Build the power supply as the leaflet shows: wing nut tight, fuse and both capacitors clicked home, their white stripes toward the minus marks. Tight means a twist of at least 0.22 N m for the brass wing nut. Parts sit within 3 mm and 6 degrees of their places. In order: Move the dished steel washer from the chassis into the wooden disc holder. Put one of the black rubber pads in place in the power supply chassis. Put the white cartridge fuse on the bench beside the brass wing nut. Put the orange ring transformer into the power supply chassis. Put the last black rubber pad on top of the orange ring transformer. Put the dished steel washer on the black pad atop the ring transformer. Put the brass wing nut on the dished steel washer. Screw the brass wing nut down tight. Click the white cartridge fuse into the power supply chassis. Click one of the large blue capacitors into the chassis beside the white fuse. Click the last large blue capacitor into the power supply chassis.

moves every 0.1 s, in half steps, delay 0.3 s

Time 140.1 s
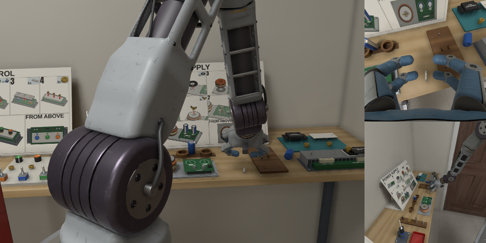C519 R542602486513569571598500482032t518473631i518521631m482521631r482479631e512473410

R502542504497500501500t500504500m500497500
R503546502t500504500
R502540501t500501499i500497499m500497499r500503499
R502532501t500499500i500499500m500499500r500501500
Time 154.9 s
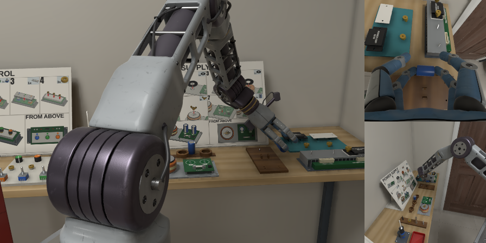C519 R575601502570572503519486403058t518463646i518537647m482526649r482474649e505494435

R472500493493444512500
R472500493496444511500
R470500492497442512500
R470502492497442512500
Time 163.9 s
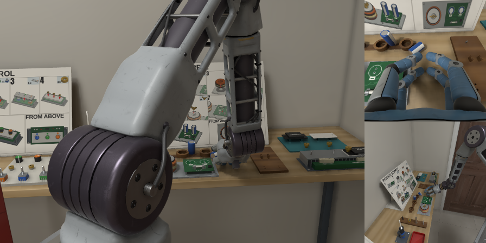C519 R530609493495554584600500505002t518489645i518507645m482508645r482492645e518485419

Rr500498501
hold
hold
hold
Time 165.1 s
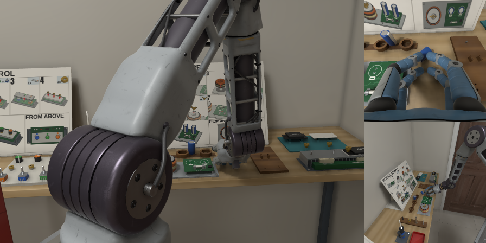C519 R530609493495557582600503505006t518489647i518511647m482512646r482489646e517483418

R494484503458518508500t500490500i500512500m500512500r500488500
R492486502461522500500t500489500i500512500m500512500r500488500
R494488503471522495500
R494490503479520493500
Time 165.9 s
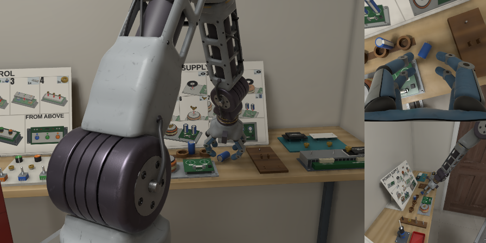C519 R527604493506586551597507476045t518469647i518530647m482531647r482470646e501471414

R487494499501528475500
R490496501508522477500
R490496501511520481500
R488496500516520479500
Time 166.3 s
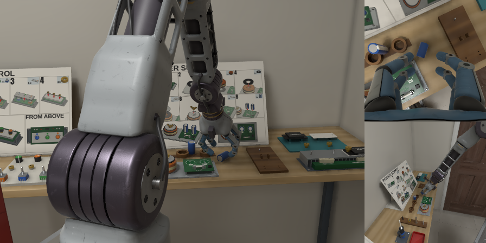C519 R525602493528586543591491458046t518469647i518531647m482531647r482469646e492470416

R487494499526522478500
R486494501536520481500
R487496502542516487500
R490502506541510493500
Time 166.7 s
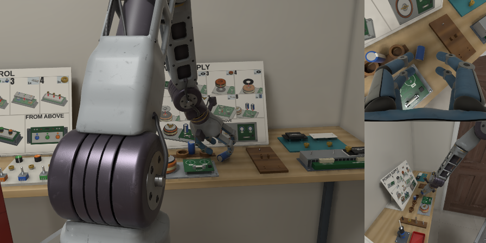C519 R524601493545577546583484446046t518469647i518531647m482531647r482469646e487471418

R493506508532504500500
R499506506518502501500
R501502503507502500500
hold
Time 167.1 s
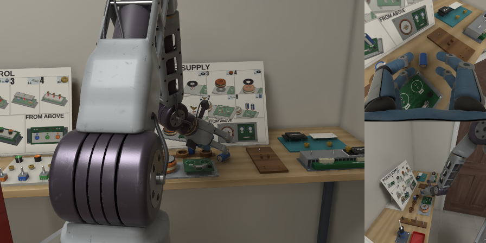C519 R521600495555556561575497434046t518469647i518531647m482531647r482469646e482476425

hold
R507516508t500503500i500497500m500498500r500502500
R515530518t500506500i500495500m500495500r500505500
R519536520501500503500i500495500
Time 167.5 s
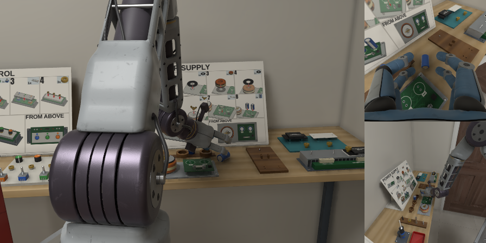C519 R522600495556554563575499434046t518469647i518531647m482531647r482469646e482477426

R517532519t500502500i500498500m500498500r500501500
R516528516t500506498i500492498m500492498r500507498
R511518513t500500499i500499500m500498500r500502500
R506510506t500499500
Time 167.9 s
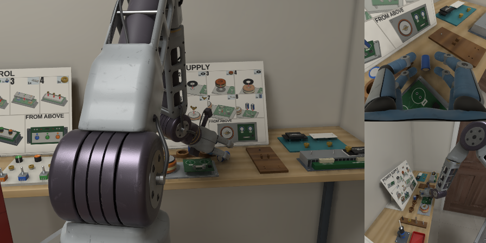C519 R525607499555555563575500434036t518475647i518526647m482527646r482473646e485483431

Rm500502501
hold
hold
R502498501t500503500i500497500m500497500r500503500
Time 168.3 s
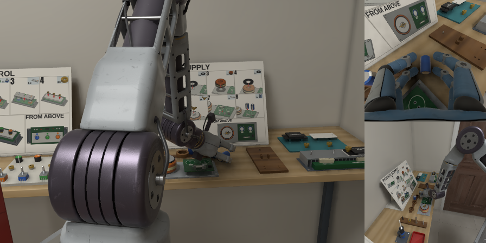C519 R527610501555555563575500434034t518475647i518525647m482525646r482475646e486486433

R502498504t500507500i500493500m500493500r500506500
Rt500510500i500490500m500490500r500509500
Rt500511500i500489500m500489500r500511500
Rt500502499i500496499m500496499r500504499
Rt500507496i500488494m500485493r500515493
R502500501t500514492i500478487m500473486r500527486
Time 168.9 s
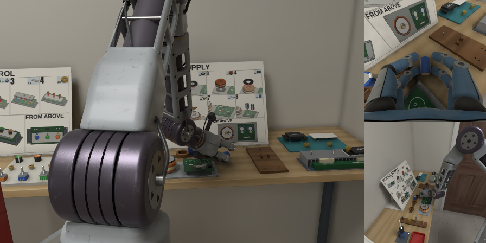C519 R527610501555555563575500434018t518483647i518517647m482518647r482481647e487486433

Rt500519489i500472483m500466480r500534480
Rt500513492i500481488r500534481
Rt500512493i500483490
Ri500483490r500533482
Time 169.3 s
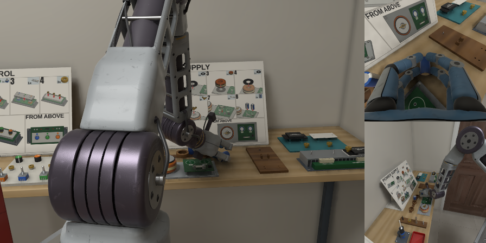C519 R527610501555555563575500434000t518492642i518504640m482517646r482482646e487486433

Rm500467482
Rt500508497i500488495
Rt500480505i500513506
hold
Ri500512504
Rt500493501i500510502
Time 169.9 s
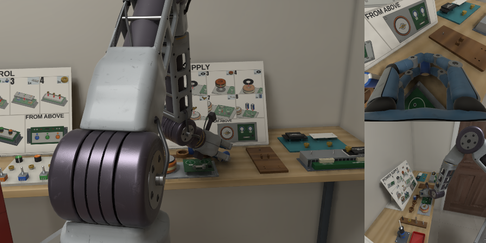C519 R527610501555555563575500434000t518492643i518503641m482516646r482483646e487486433

Ri500510501
Ri500510501
Ri500509501
hold
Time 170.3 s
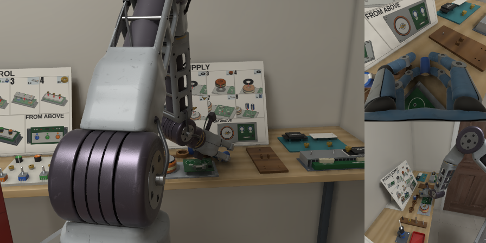C519 R527610501555555563575500434029t518473647i518517646m482516646r482483646e487486433

hold
R493486492496498507500
R487474486489494515500
R489468487482490527500
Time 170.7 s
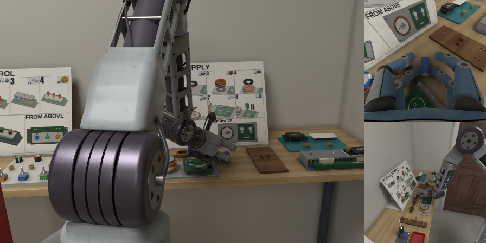C519 R527610501555555563575500434039t518472647i518527647m482516646r482483646e487486433

R493472492475484536500
R496470495470480540500
R494470499468478539500
R494470499467476534500
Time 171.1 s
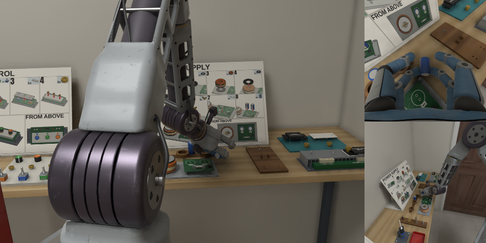C519 R525605499543568560578505438040t518472647i518528647m482516646r482483646e489475422

R497472498463476527500
R490478501461474524500
R484484500459472520500
R480490498458472517500
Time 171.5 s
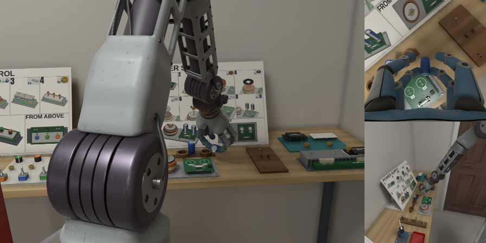C519 R522599498514588546585513449040t518472647i518528647m482516646r482483646e495470415

R480496498455472514500
R479502500454472513500
R478504501453472510500
R481508501450474506500
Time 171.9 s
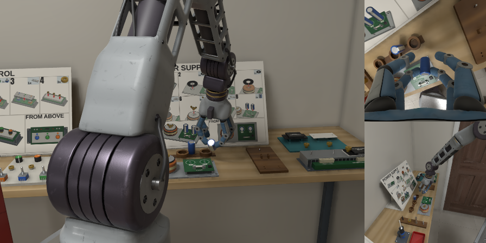C519 R519596496495598518592512463040t518472647i518528647m482516646r482483646e497475420

R483514502450478503500
R487520502452480500500
R492522502453482498500
R494526503462486499500
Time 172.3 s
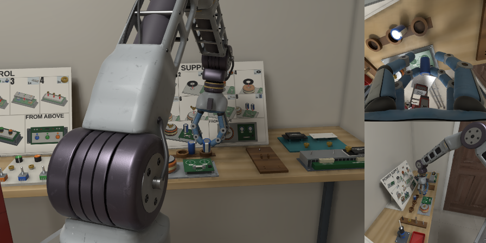C519 R514597495489597481598507479040t518472647i518528647m482516646r482483646e497489433

R496528502473490498500
R498520499485496498500
hold
hold
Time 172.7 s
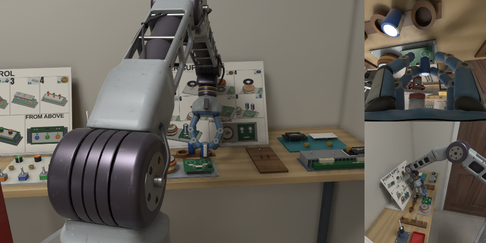C519 R513602495494587451599501489040t518472647i518528647m482516646r482483646e495506445

hold
hold
R502502501499504502500
R502504501499508502500
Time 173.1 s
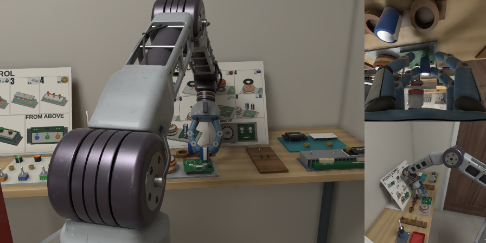C519 R512604495495585447600500490040t518472647i518528647m482516646r482483646e495508446

R503506499500508500500
R501504498
R500506500
R500506500
R500508500
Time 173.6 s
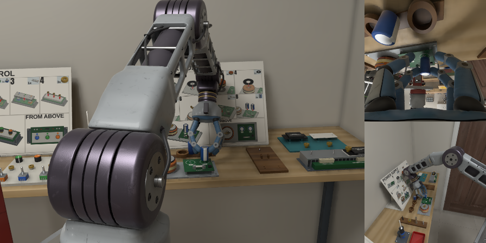C519 R513604495492585447599501486040t518472647i518528647m482516646r482483646e496509446

R500510500
R500510500
R500512500
R500514500
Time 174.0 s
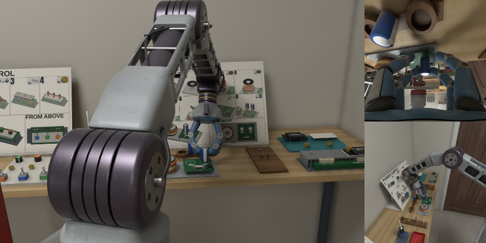C519 R513605495492585447599501486040t518472647i518528647m482516646r482483645e496510447

R498514499
R498514499
R499514497
R500514500
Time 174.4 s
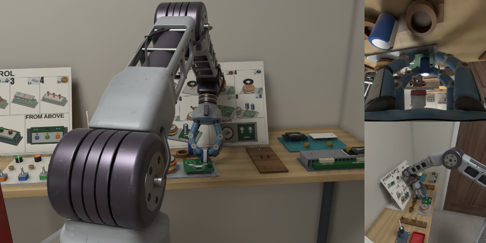C519 R513606495492584447599501486040t518472647i518528647m482516645r482483645e496511447

hold
R500500500500500500500
hold
hold
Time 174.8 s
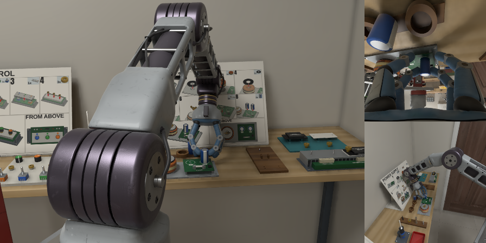C519 R513607495492584447599501486040t518472647i518528647m482516645r482483645e496511447

hold
hold
hold
hold
R500500500
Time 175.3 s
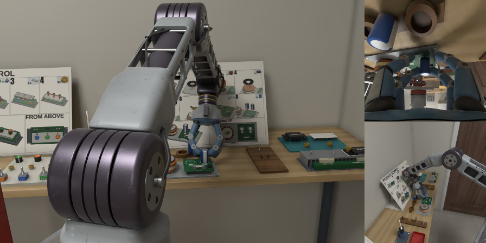C519 R513606495492584447599501486040t518472647i518528647m482516645r482483645e496511447

R500498500
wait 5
Rm500507500r500492500
Rm500506499r500493500
Rr500494499
Rm500508499r500493499
Rm500505501r500497501
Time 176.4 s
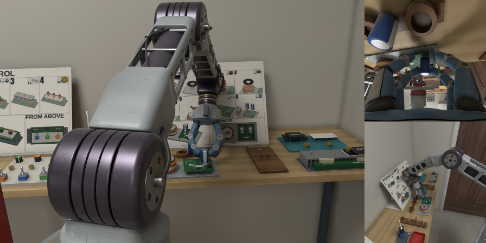C519 R513606495492584447599501486040t518472647i518528647m482519645r482479645e496511447

Rm500502502r500500502
hold
hold
hold
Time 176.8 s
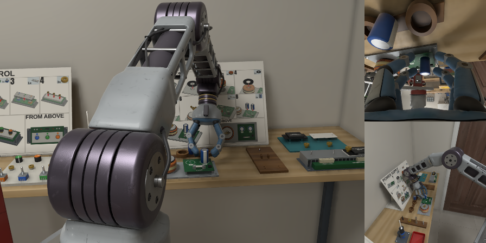C519 R513606495492584447599501486040t518472647i518528647m482526645r482474646e496511447

R500494500m500503500r500497500
R500488500t500497499i500503499m500506500r500494500
R500482500r500494500
R500478500503500499500t500498500i500503500
R498468503514498496500
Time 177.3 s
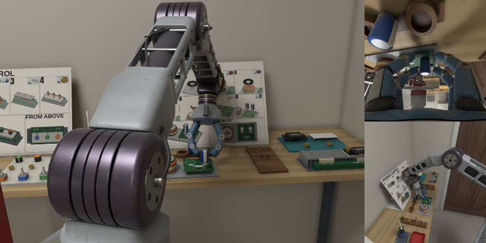C519 R513605495492584447599501486040t518472647i518528647m482526646r482474647e496510447

R494464506528498491500
R492468509542498487500
R490476513553496484500
R488480516559494486500
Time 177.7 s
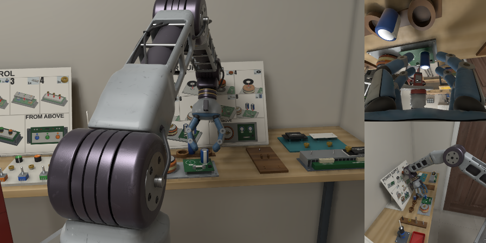C519 R513600495494588453599499486046t518469647i518531647m482531646r482469647e494500442

R486484520561494487500
R488488521560496488500
R487488523561496491500
R487488523562496492500
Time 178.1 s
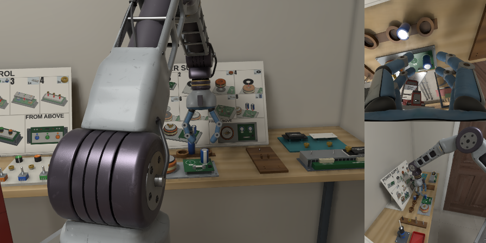C519 R511595500505599490599494488046t518469647i518531647m482531646r482469647e489480427

R487490523561496494500
R489492524560496495500
R490494526561496498500
R488494525560498500500
